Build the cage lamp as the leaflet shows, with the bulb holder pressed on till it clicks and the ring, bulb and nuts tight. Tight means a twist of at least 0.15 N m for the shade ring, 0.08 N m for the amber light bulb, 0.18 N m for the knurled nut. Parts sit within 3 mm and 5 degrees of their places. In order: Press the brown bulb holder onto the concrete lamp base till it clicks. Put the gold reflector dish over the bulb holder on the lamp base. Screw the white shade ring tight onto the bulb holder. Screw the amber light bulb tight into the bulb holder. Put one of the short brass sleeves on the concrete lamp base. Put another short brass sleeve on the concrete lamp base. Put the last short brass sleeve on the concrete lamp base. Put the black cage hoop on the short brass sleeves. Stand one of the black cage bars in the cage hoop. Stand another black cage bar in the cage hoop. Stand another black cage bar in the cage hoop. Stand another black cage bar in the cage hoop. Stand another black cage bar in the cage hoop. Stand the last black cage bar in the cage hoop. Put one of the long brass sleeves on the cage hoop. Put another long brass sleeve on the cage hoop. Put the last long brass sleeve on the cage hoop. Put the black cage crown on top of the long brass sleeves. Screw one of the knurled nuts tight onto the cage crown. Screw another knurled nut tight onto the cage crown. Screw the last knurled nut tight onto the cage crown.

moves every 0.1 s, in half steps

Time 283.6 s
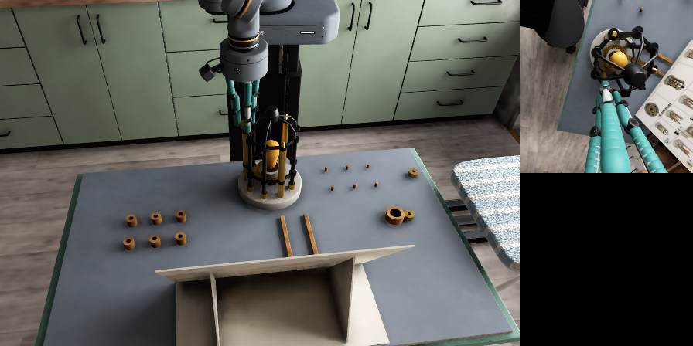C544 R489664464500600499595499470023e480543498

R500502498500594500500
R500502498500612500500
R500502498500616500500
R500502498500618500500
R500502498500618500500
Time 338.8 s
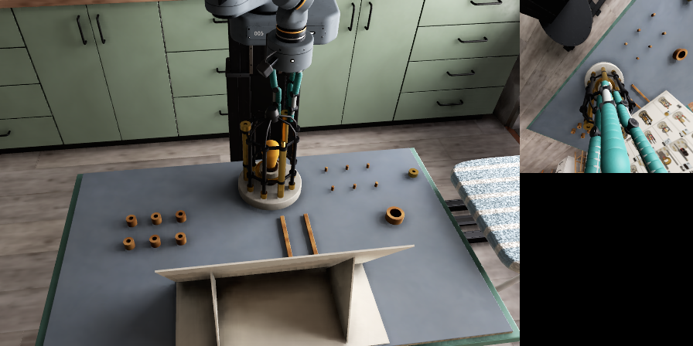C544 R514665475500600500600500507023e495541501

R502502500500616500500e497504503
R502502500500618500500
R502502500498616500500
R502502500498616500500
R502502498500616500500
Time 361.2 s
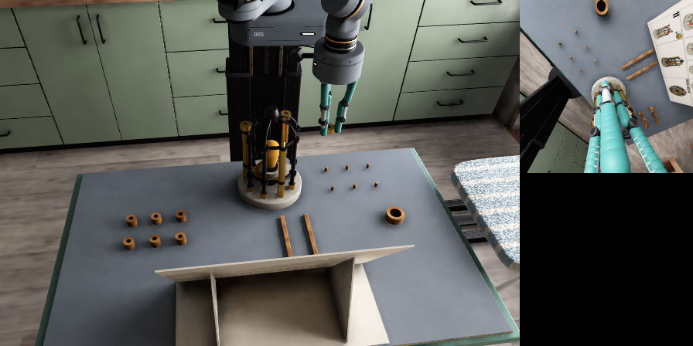C544 R537660456501600499532499405024e509546490

R443468486500434502500
R443468484500434502500
R445468484500434502500
R443470484500434502500
R443478484500434502500
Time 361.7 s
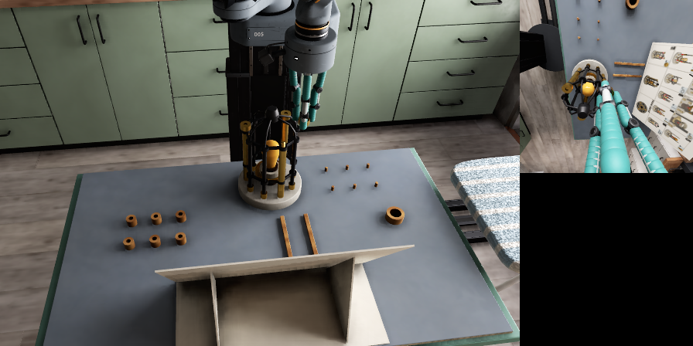C544 R522652451501600499581499442024e498543493

R445492486500436500500
R454518488500446500500
R465544492500460500500
R482546494498476500500
R495532497
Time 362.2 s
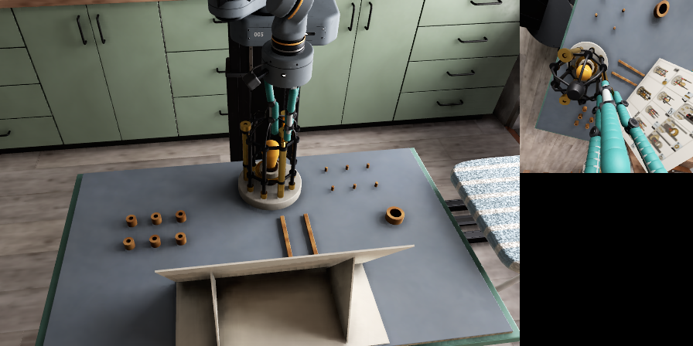C544 R511658448501600499598499482024e493545490

R498516500
R500504502500500500500
R500500500
hold
hold
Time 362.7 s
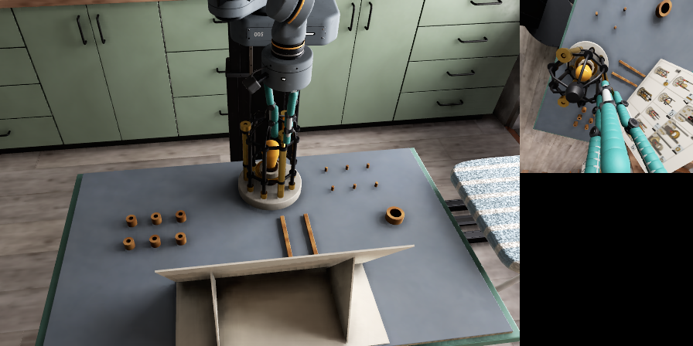C544 R511660448501600499598499482024e493546489

hold
R500504500
R498510500
R498516500
R500518500
R502516500
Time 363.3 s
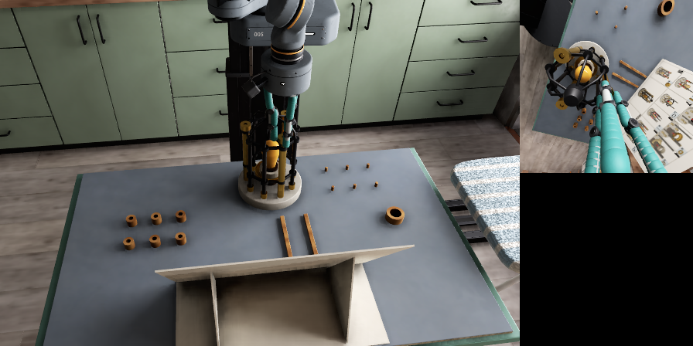C544 R511663448501600499598499482024e494547487

R502512500
R502508500
R502504500
hold
hold
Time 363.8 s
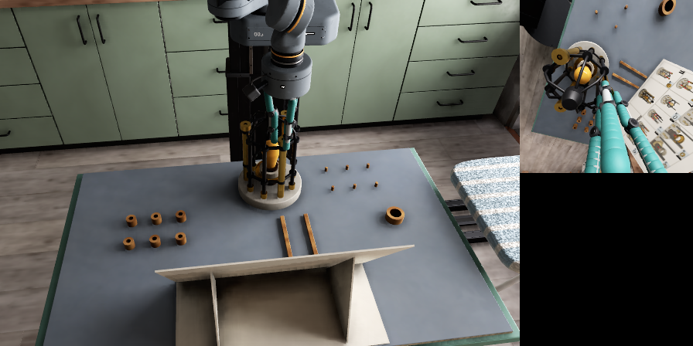C544 R511664448501600499598499482024e494548486

R502502500500548500500
R502502500500596500500
R502502500500614500504e498502500
R502502500502614500500
R502502498500616498500
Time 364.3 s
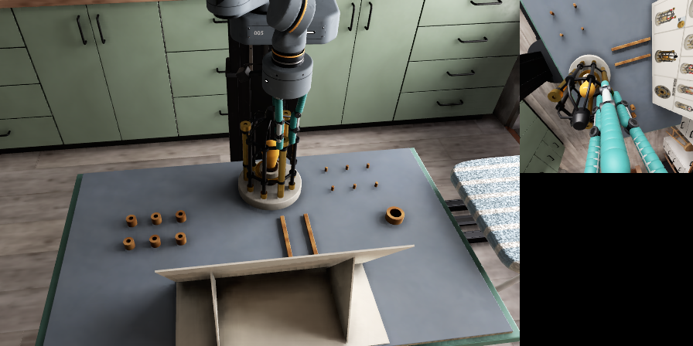C544 R511664449500600499557499418024e494548486

R502502498500616498500
R500502498500614500500
R500502498500614500500
R500502498500616498500
R500502498500616498500
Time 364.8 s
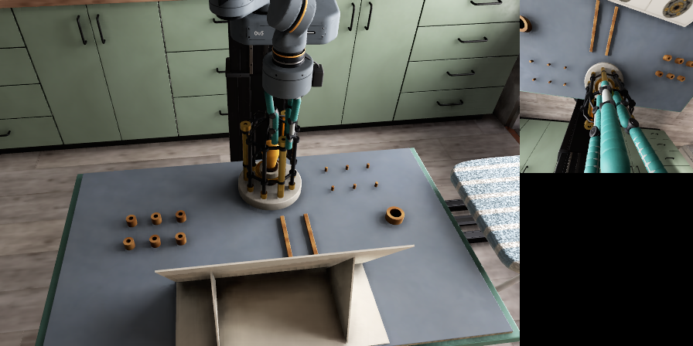C544 R511664449500600499454499411023e495547486

R500502498500614498500
R498500498500614498500
R498500498500616500500
R498500498500616500500
R498500500500614498500
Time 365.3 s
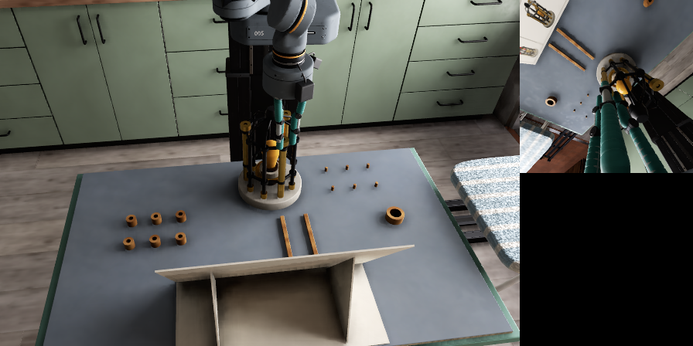C544 R511664448500600499400500499023e496546485

R498500500500614500500e498502500
R498502500500616500500
R498502500500616500500
R498502500500614500500
R498502500500614500500
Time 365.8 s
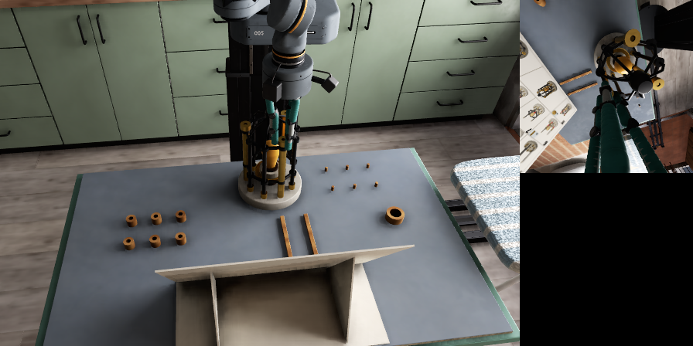C544 R511664448500600499462501592023e496546485

R498502502502616500500
R498502502502616500500
R500502502500614500500
R500502502500614500500
R500502502500616498500
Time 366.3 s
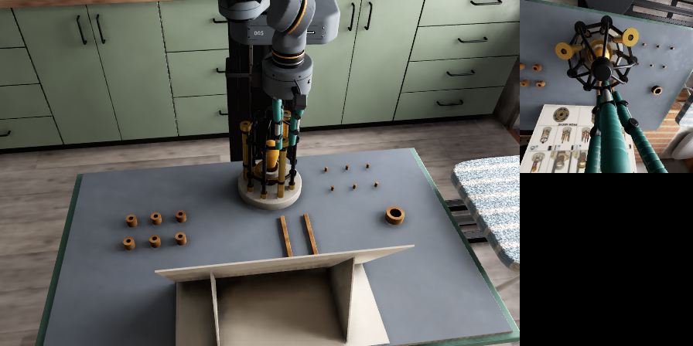C544 R511664448500600499564501577023e498545484

R500502502500608498500
R500500502502566500500
R500500502502524500500
hold
hold
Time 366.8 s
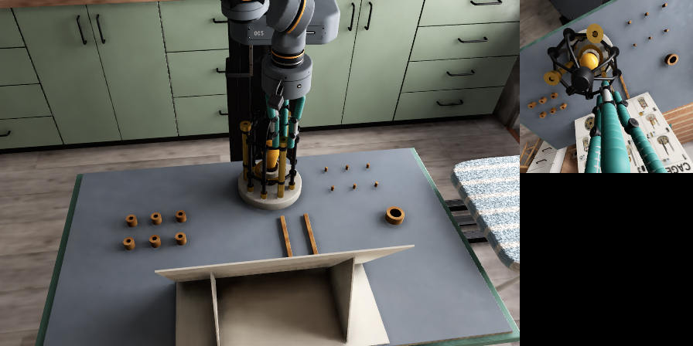C544 R511664448501600499589500545023e499544484

R500500502500498500514
R500500502500498500507
hold
hold
R500500498500492500500
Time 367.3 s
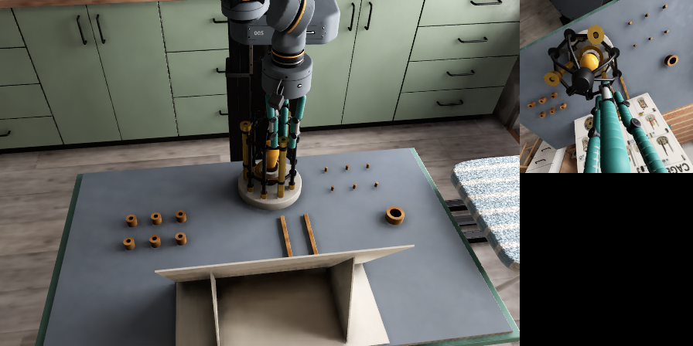C544 R511664448500600499589500546031e499544484

R502500498500452500500
R502498500500410500500
R500498500500388500500
R500500500500384500500
R500500500500384500500e489508505
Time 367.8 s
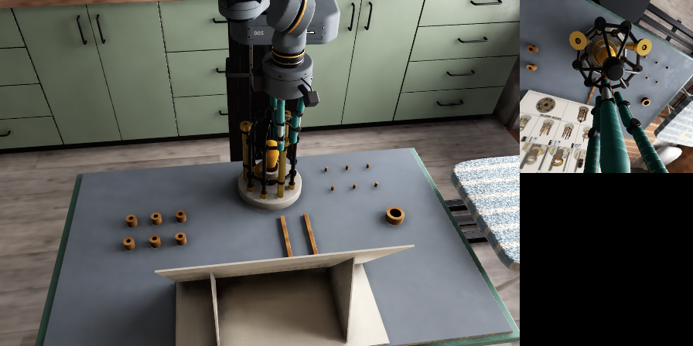C544 R511664448500600499520501598030e498545484

R500500500500384500500
R498500498500384500500
R500500500500384500500
R502500500500384500500
R500500500500384500500
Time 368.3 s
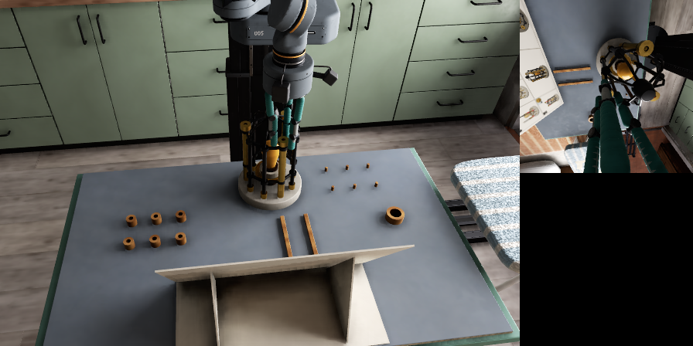C544 R511664448500600499422501562030e496546485

R498500500500384500500
R500500500500384500500
R500500498500384500500
R500500498500384500500
R500500500500384500500
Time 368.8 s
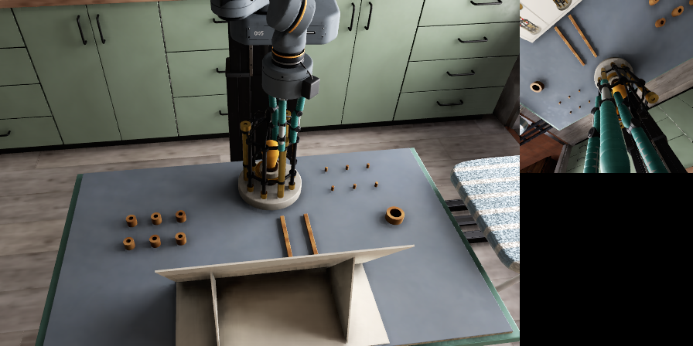C544 R511664448500600499409500459030e495547486

R500500500500384500500
R500500500500384500500
R500500500500384500500
R500500500500384500500
R500500500500384502500
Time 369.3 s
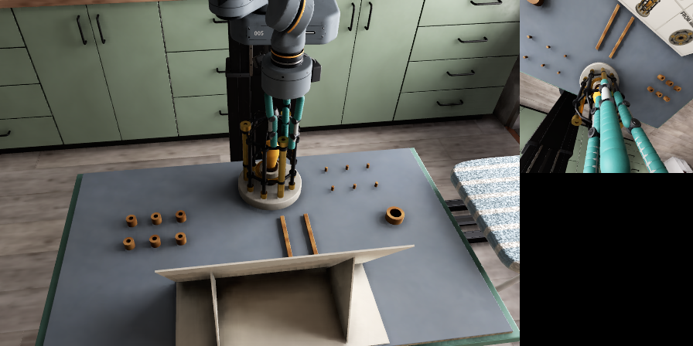C544 R511664448501600499484499401030e495547486

R500500500500384502500
R500500500500384500500
R500500500500384500500
R500500500500384500500
R500500500500384500500e493506506
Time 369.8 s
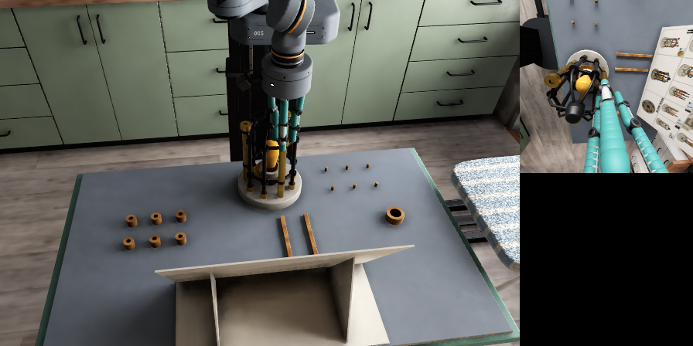C544 R511664448501600500586499450030e494548486

R500500500498392500488
R498500500498434500500
R500500500500478500500
hold
hold
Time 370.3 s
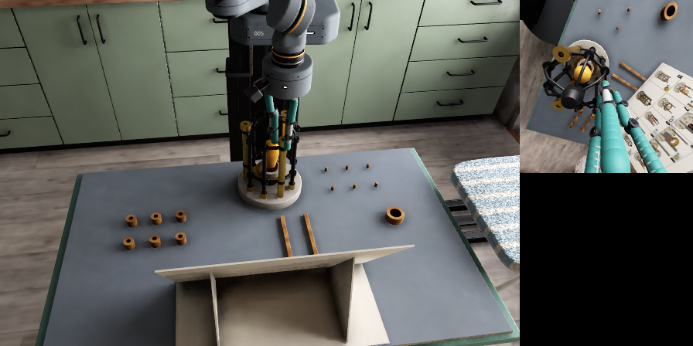C544 R511664448501600499599499488024e494548487

R500500500500500500494
R500502500500508500500
R500502500500548500500
R500502500500592500500
R500502500500614500500
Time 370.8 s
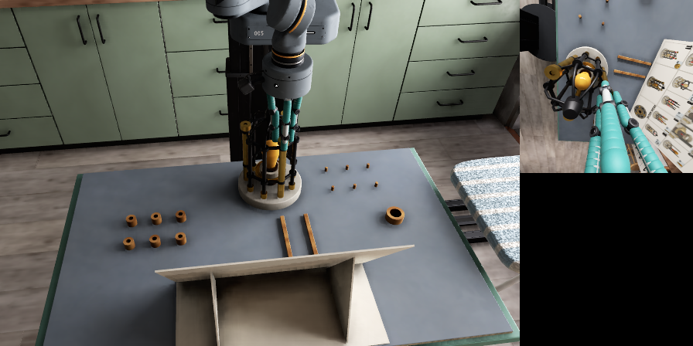C544 R511664448500600499584499445023e494548486

R500502500500618500500
R500502500500618498500
R500502500500618498500
R500502500502616500500
R500502500502616500500
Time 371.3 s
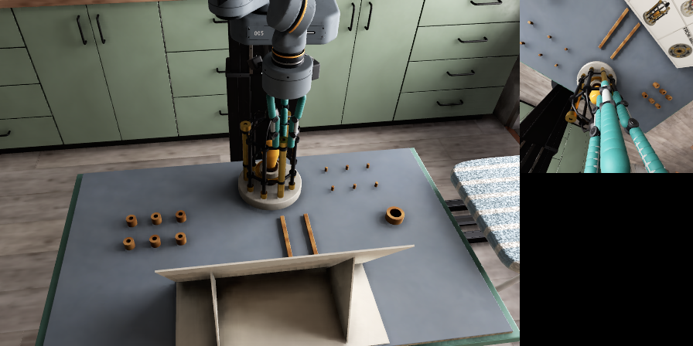C544 R511664448500600499489499401023e495547486

R500502500500618498500
R500502500500618498500
R500502500500616498500
R500502500500616498500e498506498
R500502500502616498500
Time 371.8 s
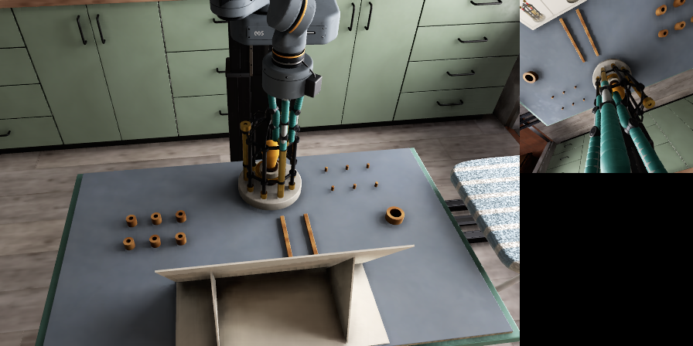C544 R511664448500600499411500455023e495547486

R500502500500618498500
R500502498500618500500
R500502498500616500500
R500502498500616500500
R500502498500616500500
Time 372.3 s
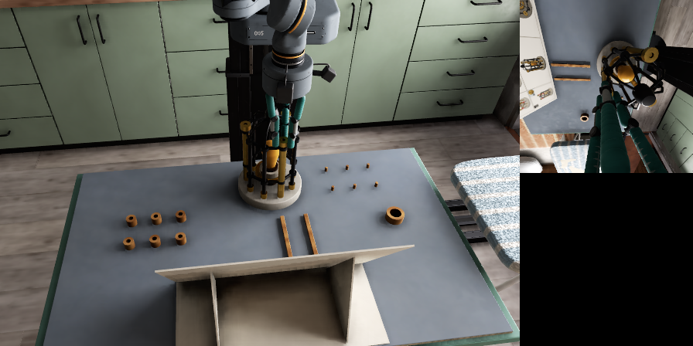C544 R511664448500600499427501568023e496546485

R500502498500616500500
R500502500500618500500
R500502500500618500500
R498502500500616500500
R498502500500616498500
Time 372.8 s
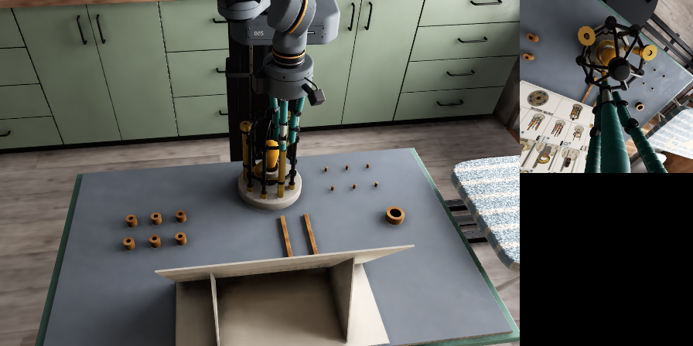C544 R511664448500600499527501596023e498545484

R498502500500618498500e498502498
R498502500500618500500
R498502500502608500500
R500502500502568500500
hold
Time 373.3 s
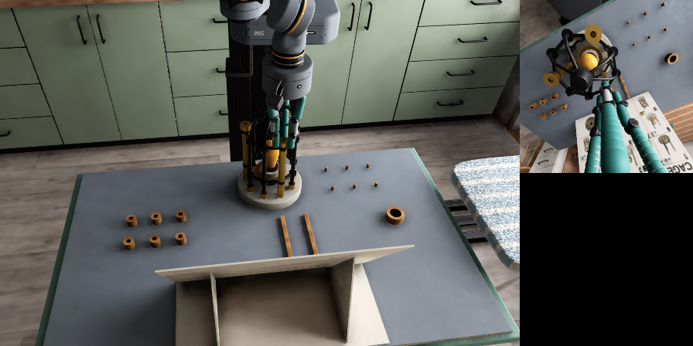C544 R511664448501600499591500542023e498545484

R498502502500504500500
hold
hold
R500502502500498500515
R500502502500498500507
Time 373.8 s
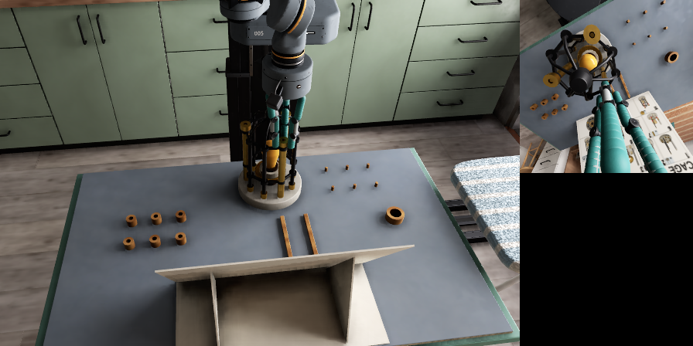C544 R511664448501600499591500542025e498545484

hold
R500500498
R500500498500492500500
R500500500500456500500
R500498500500414500500
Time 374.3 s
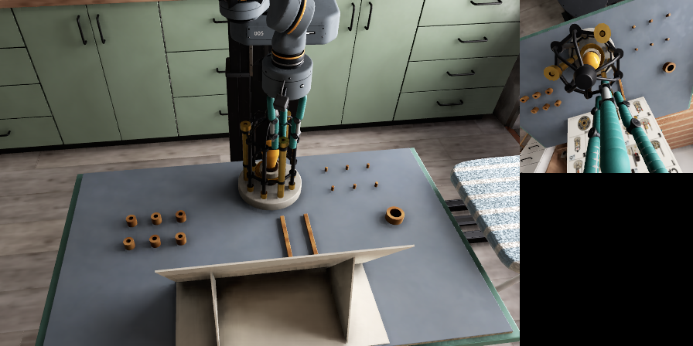C544 R511665448501600499579500562031e498545484

R500498500500394500500
R500500500500392500500
R500500500500392500500
R500500500500392500500
R500500500500392500500
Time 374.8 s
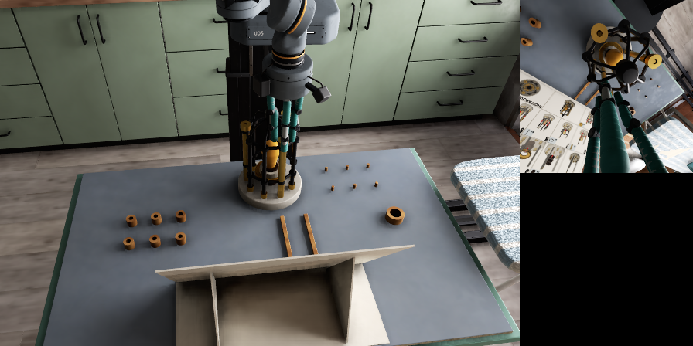C544 R511664448500600500498501600031e497546484

R500500500500392500500
R500500500500392500500
R500500500500392500500
R498500500500392500500
R498500500500392500500
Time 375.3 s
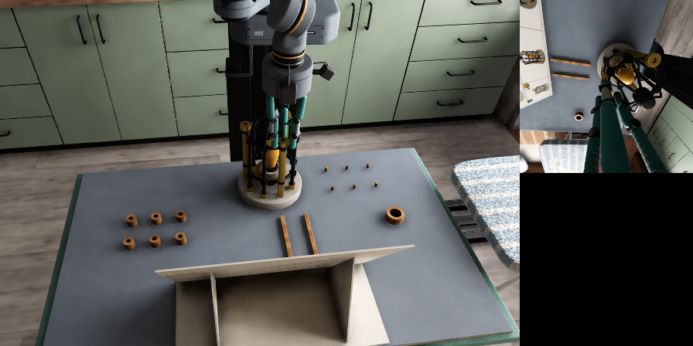C544 R511664448500600499409500542031e496546485

R500500500500390500500
R500500498500392500500
R500500500500392500500e491510504
R500500500500392500500
R498500500500392500500
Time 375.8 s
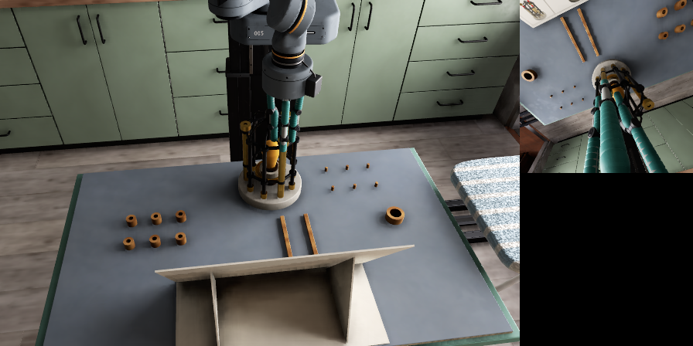C544 R511664448500600499417500444031e495547486

R502500500500392500500
R502500500500392500500
R500500500500392500500
R498500500500392500500
R500500500500390500500
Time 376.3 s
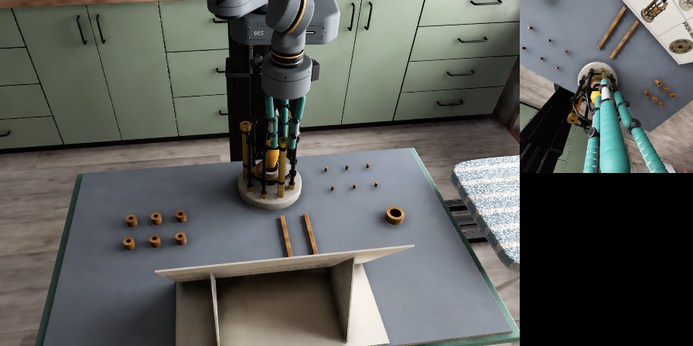C544 R511664448501600499505499400031e494548486

R502500500500390500500
R500500500500392502500
R500500500500392502500
R500500500500392500500
R500500498500392500500
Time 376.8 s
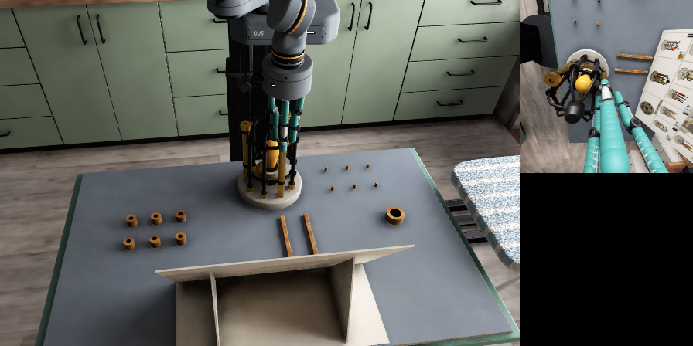C544 R511664448501600500588499452031e494548486

R500500498500400500488
R500500500500438500500
R500500502500478500500
R498500500
hold
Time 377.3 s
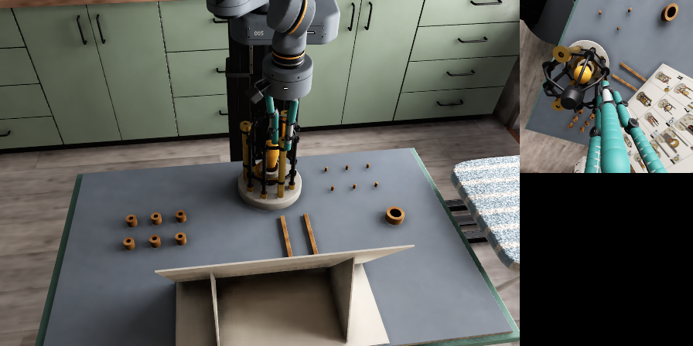C544 R511664448501600500599499489024e494548486

R498500500500500500494
R498500500500508500500
R498502500500550500500
R498502500500592500500
R498502500500612500500
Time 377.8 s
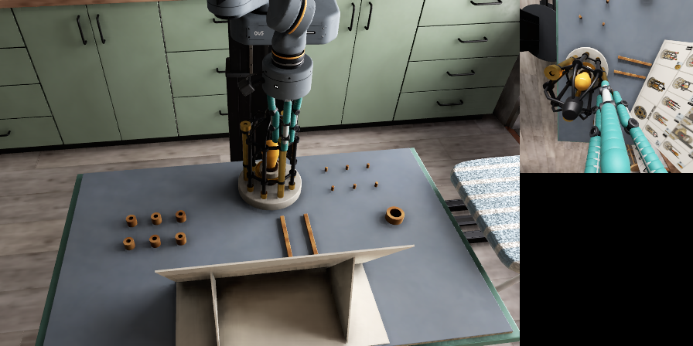C544 R511664448501600499584499446023e494548486

R498502500500618500500e498500502
R498502500500618500500
R498502500500616500500
R500502500500618500500
R500502500500618500500
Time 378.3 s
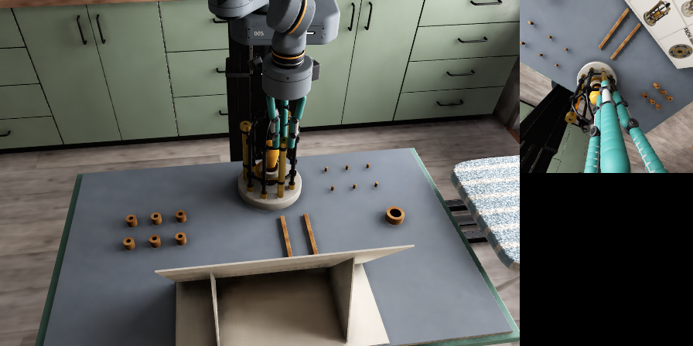C544 R511665448500600499489499401023e495548486

R500502500500616500500
R500502500500616500500
R500502500500618500500
R500502500500618498500e496502501
R500502500500616498500
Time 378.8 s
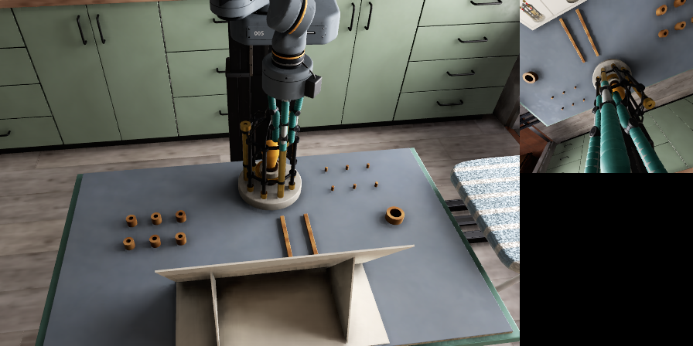C544 R511665448500600499406500465023e495547485

R500502500500616498500
R500502500500616500500
R500502500500616500500
R500502500500618500500
R500502500500618498500
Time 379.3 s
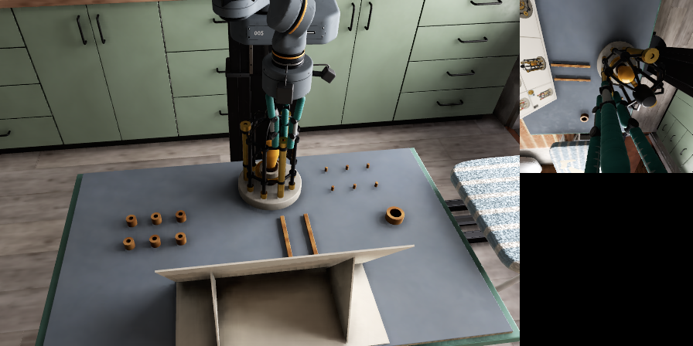C544 R511665448500600499427501568023e496547485

R500502500500616498500
R500502500502616500500
R500502500502616500500
R500502500500618500500
R500502500500618500500e500502500
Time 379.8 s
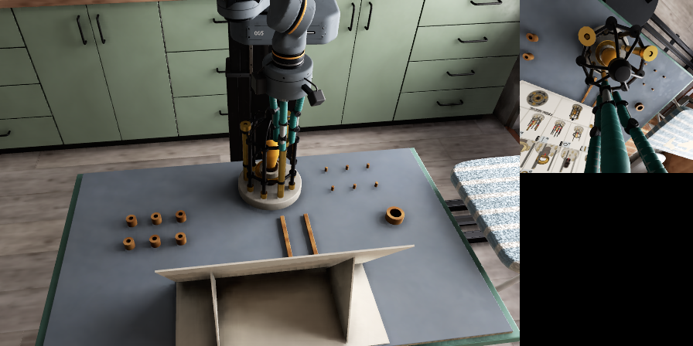C544 R511665448500600499527501596023e497546484

R500502500500616500500
R500502500500616498500
R500502500500610500500
R500502500500568500500
R500502500500524500500
